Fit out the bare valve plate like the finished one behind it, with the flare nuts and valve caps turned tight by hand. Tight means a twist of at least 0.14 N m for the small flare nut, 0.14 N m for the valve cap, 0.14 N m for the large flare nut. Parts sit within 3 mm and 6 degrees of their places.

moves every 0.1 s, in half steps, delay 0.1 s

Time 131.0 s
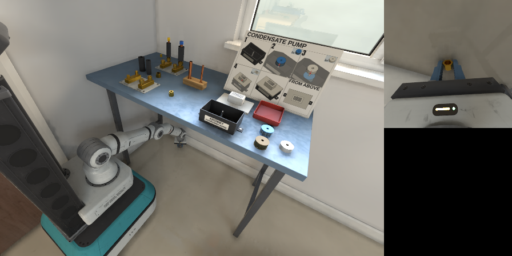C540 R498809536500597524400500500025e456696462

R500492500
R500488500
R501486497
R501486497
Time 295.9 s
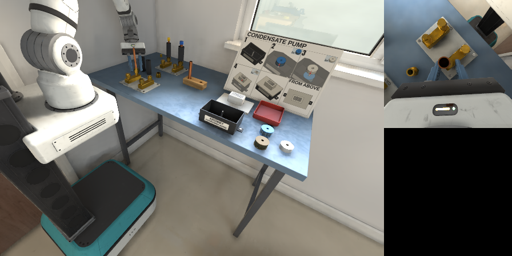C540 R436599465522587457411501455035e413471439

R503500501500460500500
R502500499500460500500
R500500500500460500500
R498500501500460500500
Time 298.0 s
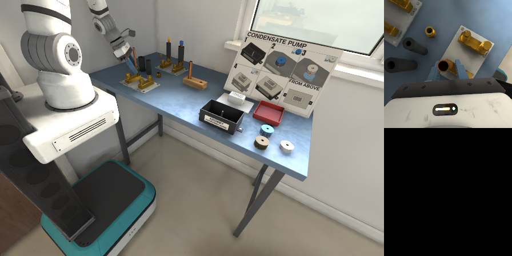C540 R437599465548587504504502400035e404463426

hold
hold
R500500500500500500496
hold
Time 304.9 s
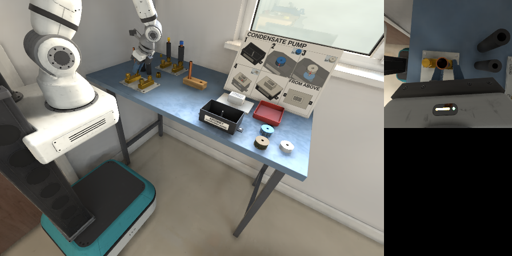C540 R436599466456587522547501588021e432466420

R499502503500540500500
R499502503500538500500
R499502503500538500500
R499500503500538500500
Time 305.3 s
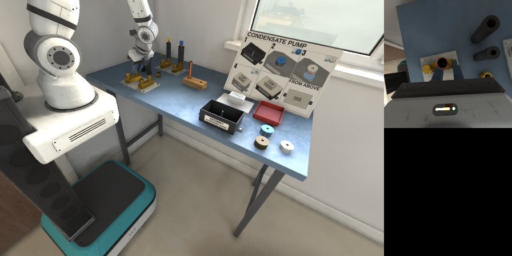C540 R436599466466587535572501569021e430464416

R499502503500538500500
R499502503500536500500
R499502503500524500500
hold
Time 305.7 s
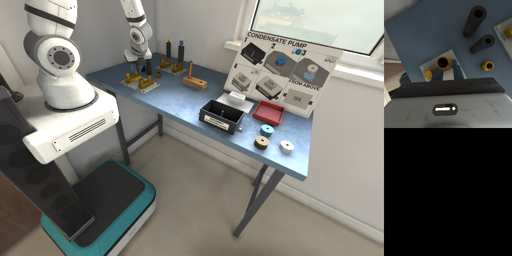C540 R437599466474587541585501553021e427462414

hold
hold
R500500500500500500500
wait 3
R500500500500500500515
hold
hold
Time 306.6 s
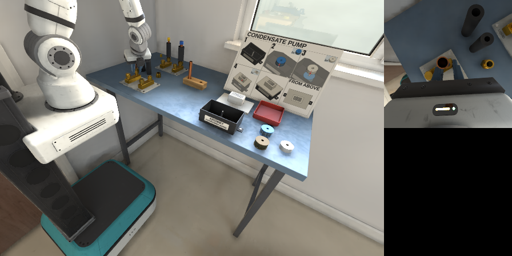C540 R437599466474587542585501552021e427462414

hold
hold
hold
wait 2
R500500500500482500500
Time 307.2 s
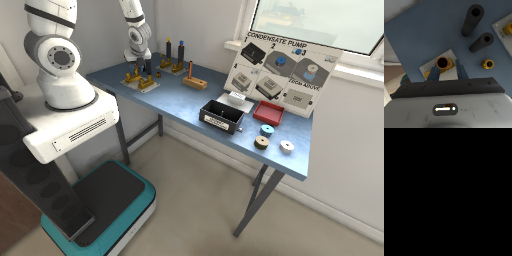C540 R437599466474587542585501552036e427462414

R498502501500466500500
R500502500500460500500
R500500500500460500500
R500498500500460500500
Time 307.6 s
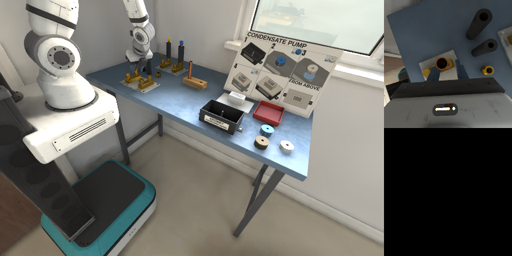C540 R436599466466587535572501569036e430464416

R498498501498460501500
R497500499500460500500
R499500498500460500500
R499500498500460500500
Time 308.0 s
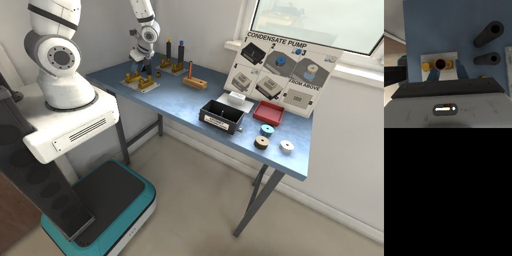C540 R436599466456587522546501589036e432466420

R500498500500460500500
R500500500500460500500
R500500500500460500500
R500502500500458500500
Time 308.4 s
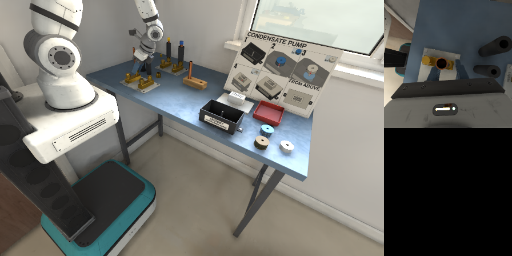C540 R436599466452587510522501597036e433468424

R499500498500460500500
R499500498500460500500
R500498500499460498500
R499500498499460498500
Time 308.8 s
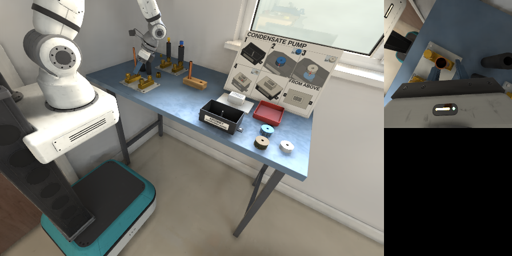C540 R436599466452587494490501599036e433470428

R501500497500460500500
R502500499500460500500
R500498500500460500500
R500500500500460500500
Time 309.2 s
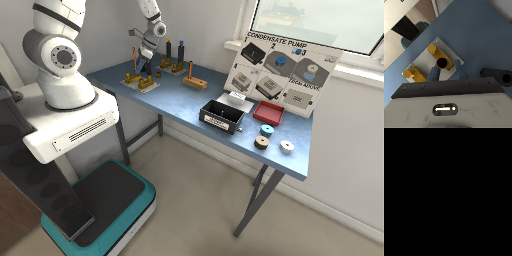C540 R436599466455588482465501594036e432471432

R500500500500460500500
R500500500500460500500
R499500498500460500500
R501500497500460500500
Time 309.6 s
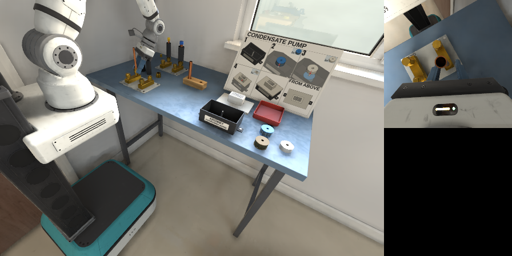C540 R435599466463587469437501578036e430473435

R501500497500460500500
R501500497499460498500
R501500497499460498500
R502500499500460500500
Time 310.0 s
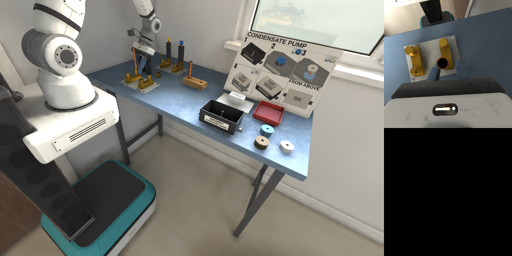C540 R435599465474588460418501557036e427474438

R502500499500462500500
R500500500500476500500
R500500500
hold
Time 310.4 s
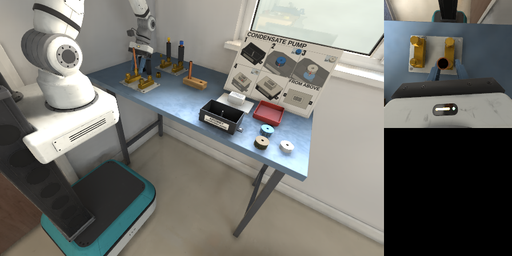C540 R435599465481588456409501541036e425474439

R500500500500500500500
R500498500500498500500
R500498500500484500500
R502498499500470500500
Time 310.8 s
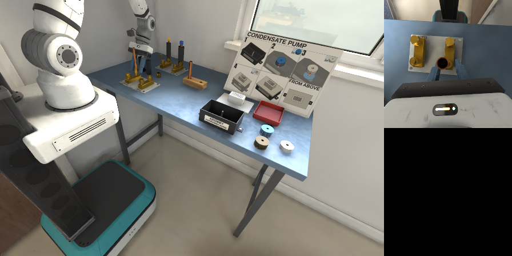C540 R436599465483588455407501537036e424474439

R500500500500460500500
R500500500500458500500
R499500498499460498500
R499500498499460498500
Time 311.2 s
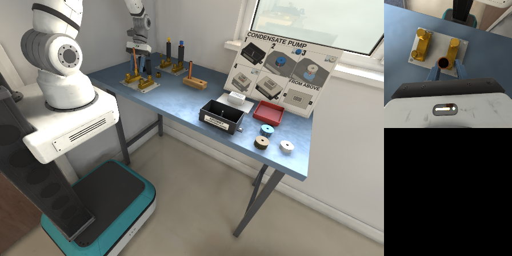C540 R436599465495588452401501513036e420473440

R500500500500460500500
R503500501500460500500
R503500501500460500500
R500500500500460500500
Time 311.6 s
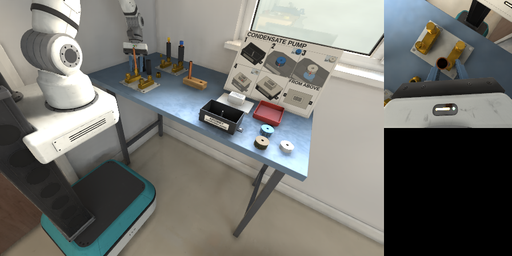C540 R436599465509587452401501484036e416472440

R500498500500460500500
R500498500500460500500
R502500499500460500500
R502500499500460500500
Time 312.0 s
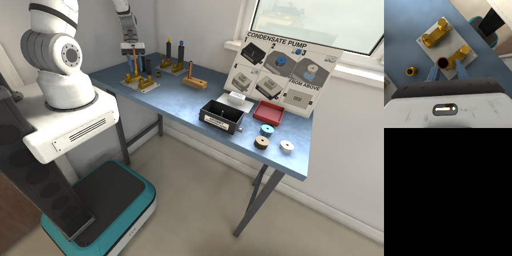C540 R436599465522587456410501457036e412471439

R502498499502460499500
R500498500502460499500
R500500500500460500500
R499500503500460500500
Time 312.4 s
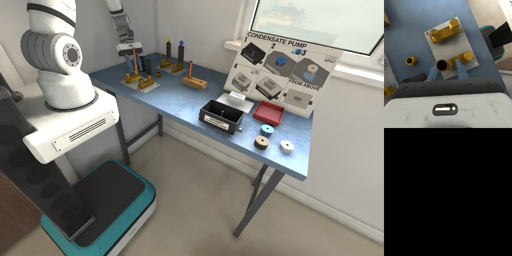C540 R436599464533588465426502433036e409469436

R501500502500460500500
R500498500499460498500
R501498502500460500500
R500500504500460500500
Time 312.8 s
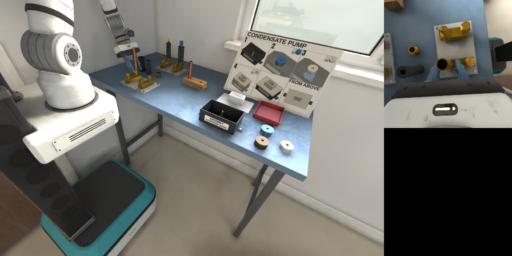C540 R436599465542587476448501415036e406467433

R501502502500460500500
R499502503500460500500
R500498500500460500500
R499498498500460500500
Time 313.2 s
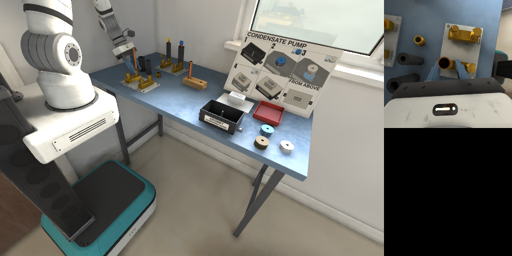C540 R436599465547587489474501403036e404465430

R499500498502460499500
R500500500502462499500
R500500500500476500500
hold
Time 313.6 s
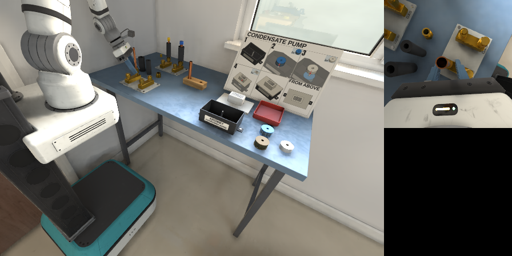C540 R437599465549587502501502400036e404463426

R500500500500498500500
hold
hold
R500498500
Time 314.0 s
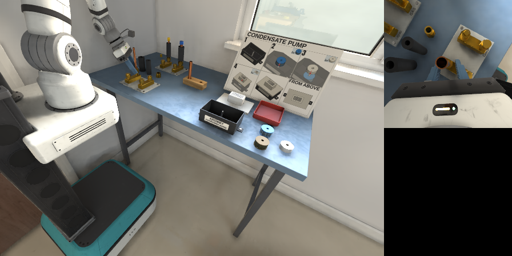C540 R436599465549587503503502400036e404463426

R503496501500500500496
hold
hold
R500500500500502500496
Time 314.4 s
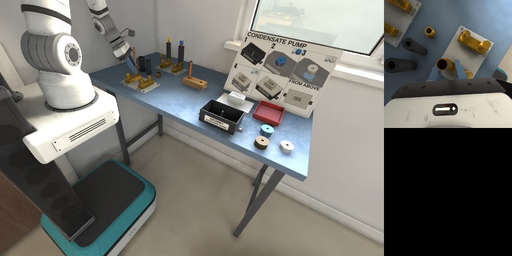C540 R437599465549587503503502400032e404463426

hold
R500500500500500500496
hold
R500500500500500500496
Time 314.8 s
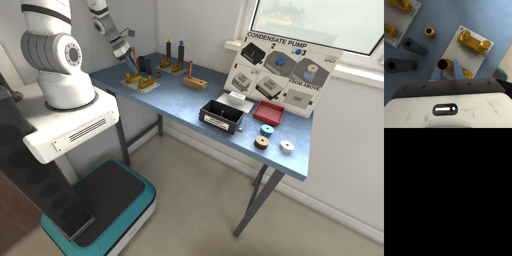C540 R437599465549587503503502400024e404463426

hold
R500500500500500500496
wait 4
R500500500500508500500
R500500500500524500500
R500502500500536500500
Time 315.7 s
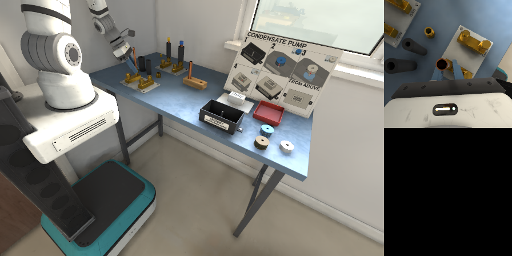C540 R437599465549587501499501400021e404463427

R500502500500540500500
R500502500500540500500
R500500500502540499500
R500500500502540499500
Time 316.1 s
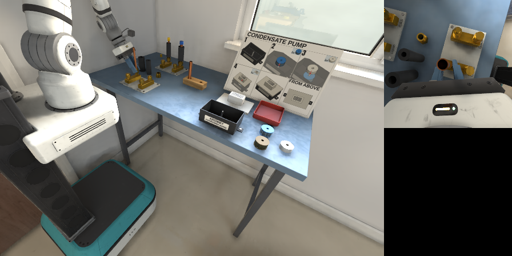C540 R437599464547587485468501405021e405465431

R500502500502540499500
R500502500502540499500
R500500500500540500500
R500502500500540500500
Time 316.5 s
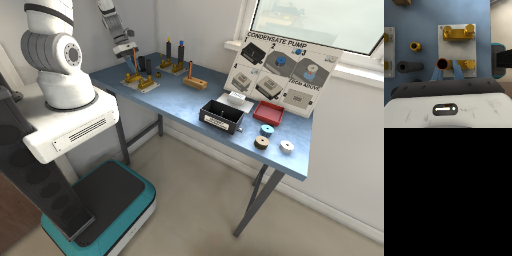C540 R436599464542587474445501416021e407467435

R500502500502540499500
R500500500502540499500
R500500500502540499500
R500502500502542499500
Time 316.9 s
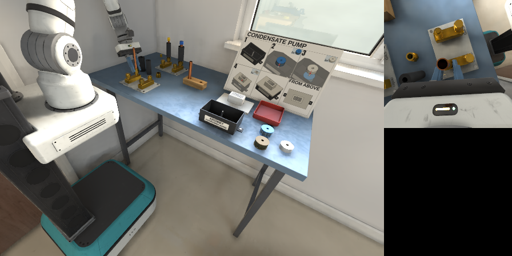C540 R436599464532587463424501435021e410469437

R500502500502542499500
R500502500502540499500
R500500500502540499500
R500502500502540499500
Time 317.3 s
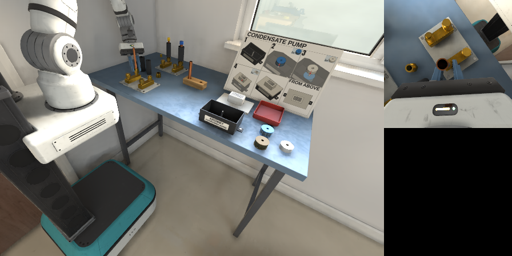C540 R436599465519587455407501464021e413471439

R501502502500540500500
R501502502500540500500
R500500500502540499500
R501500502502540499500
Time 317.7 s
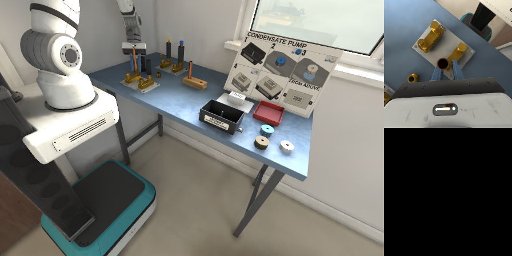C540 R436599465507587451401501488021e417473440

R501502502502540499500
R501502502500540500500
R501502502500540500500
R501500502502540499500
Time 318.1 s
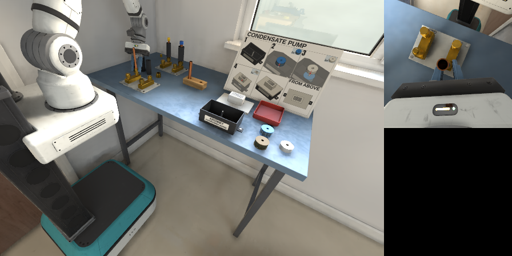C540 R435599465492587452401501517021e422474440

R501502502502540499500
R501502502502540499500
R501502502500540500500
R501502502500532500500
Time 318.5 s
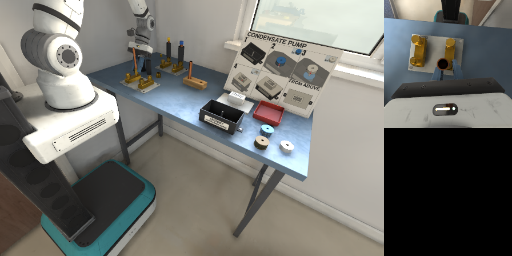C540 R435599465479587456410501544021e426474439

hold
R501500502501504497500
hold
hold
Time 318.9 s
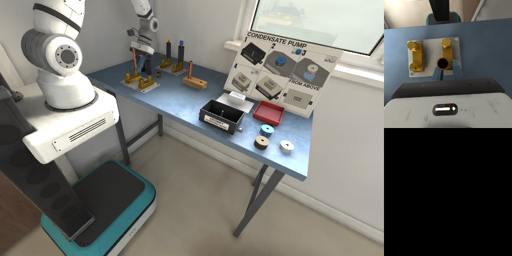C540 R435599465474587458416501554021e426474438

hold
R501502502500508500500
R501502502500524500500
R501502502502536499500
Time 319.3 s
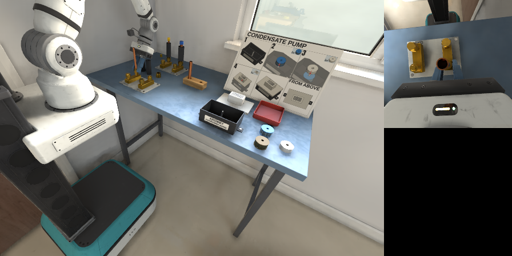C540 R435599465470587461422501563021e427474438

R501502502502540499500
R501502502500540500500
R501502502500540500500
R501502502502540499500
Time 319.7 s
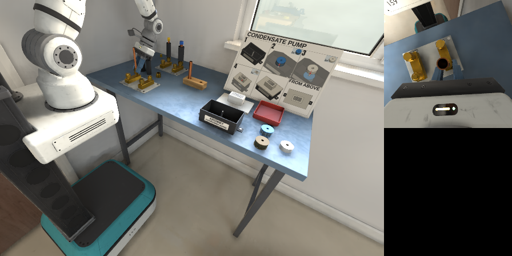C540 R435599466460587471443501582021e431473435

R501502502501540497500
R501502502499540498500
R501502502500540500500
R501502502500540500500
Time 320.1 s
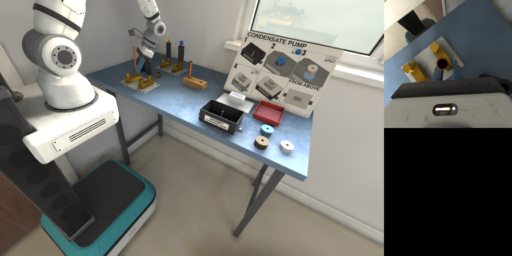C540 R435599466454587482465501594021e433472431

R501502502499540498500
R501502502499540498500
R503502501500542500500
R503502501502542499500
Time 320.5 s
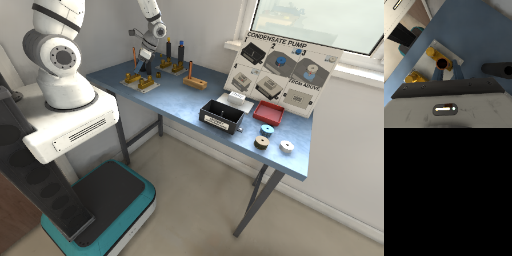C540 R436599466451587496493501600021e434470427

R503502501499540498500
R503502501499540498500
R503502501499540498500
R503500501499540498500
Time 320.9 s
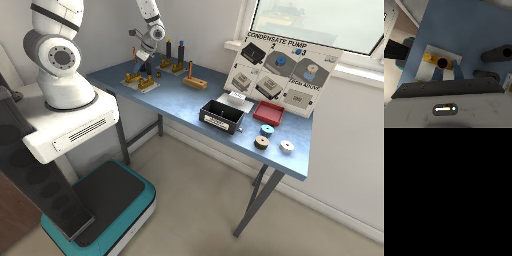C540 R436599466452587512526501597021e433468423

R503502501499540498500
R503502501499540498500
R503502501499540498500
R503502501499540498500
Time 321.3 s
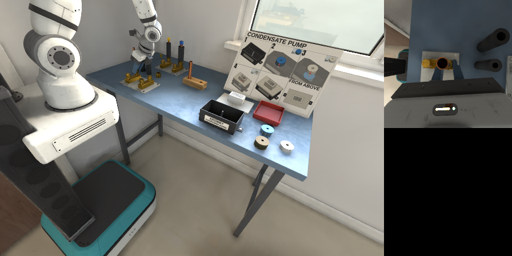C540 R436599466457587525552501586021e432466419

R503502501500540500500
R503502501500540500500
R503502501499540498500
R503502501499542498500
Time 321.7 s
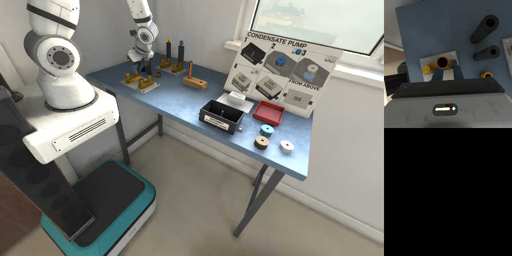C540 R436599466465587535571501570021e430464416

R503502501497542499500
R502502499497532499500
R502502499
R502502499500504500500
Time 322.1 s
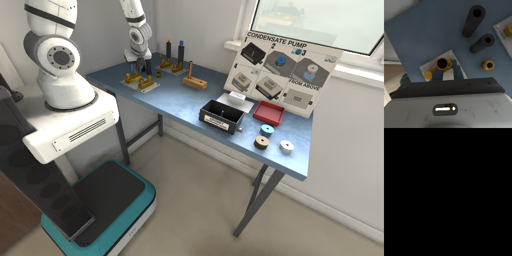C540 R436599466473587541585501553021e427462414

hold
hold
hold
R500500500500500500500
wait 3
R500500500500500500515
hold
hold
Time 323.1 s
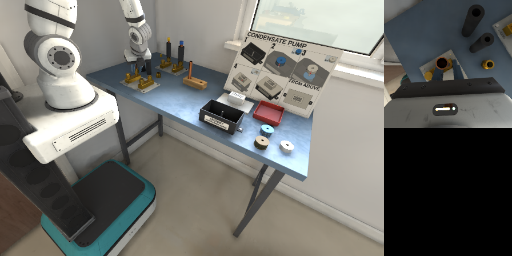C540 R436599466473587542585501552021e427462414

hold
hold
hold
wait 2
R500500500499484498500
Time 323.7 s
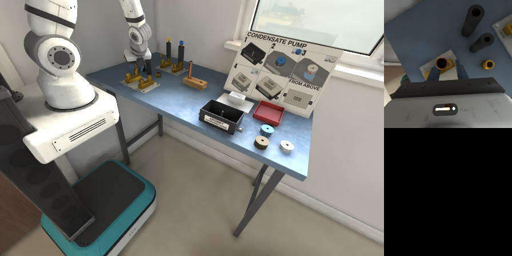C540 R436599466473587542585501552036e427462414

R501500497499468498500
R502500499500460500500
R502500499500458500500
R500500500500458500500
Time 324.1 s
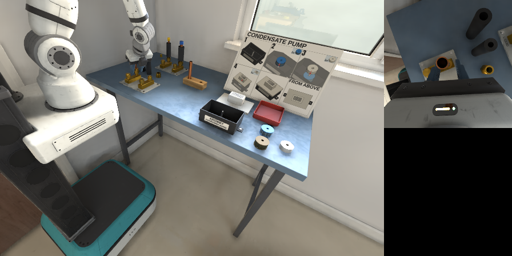C540 R437599466466587535572501569036e430464416

R497502499500460500500
R497500499500460500500
R497500499500460500500
R500500500500460500500
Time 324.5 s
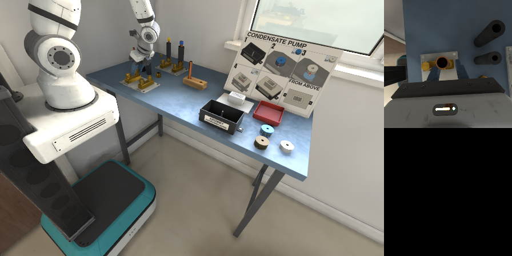C540 R436599466457587524549500587036e432466420

R500500500500460500500
R500500500500460500500
R499500498500460500500
R500500500500460500500
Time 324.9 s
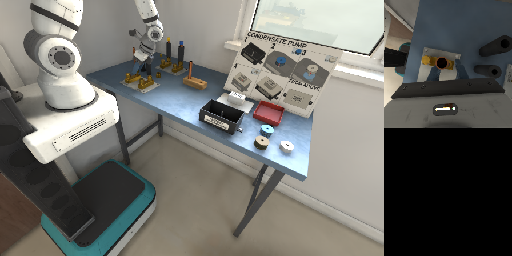C540 R436599466452587509519500598036e433468424

R499500498500460500500
R500500500498460501500
R499498498500460500500
R499500498500460500500
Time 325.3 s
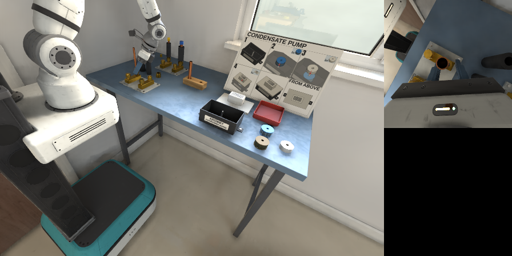C540 R436599466451587496493501600036e434470428

R499500498500460500500
R502500499499460498500
R501498497499460498500
R499500498500460500500
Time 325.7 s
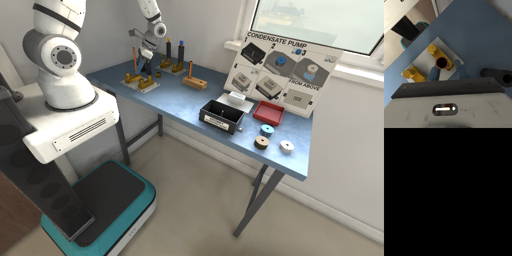C540 R436599466455587482465501594036e432472432

R499500498500460500500
R500500500500460500500
R500500500500460500500
R502500499500460500500
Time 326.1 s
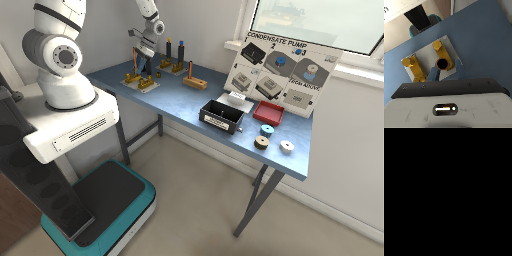C540 R435599466462587470440501580036e430473435

R502500499500460500500
R502500499500460500500
R502502499500460500500
R502502499499460498500
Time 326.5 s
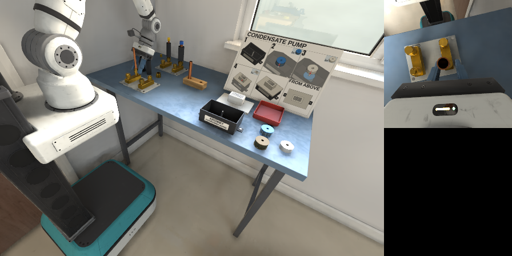C540 R436599465472587461420501560036e427474438

R502500499499462498500
R500500500500476500500
hold
hold
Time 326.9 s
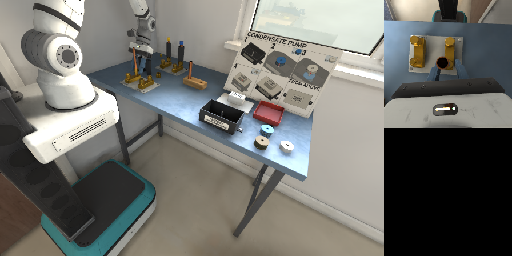C540 R436600465481587455409501541036e425474440

R499500498500500500500
R499500498500498500500
R502500499500484500500
R500500500500468500500
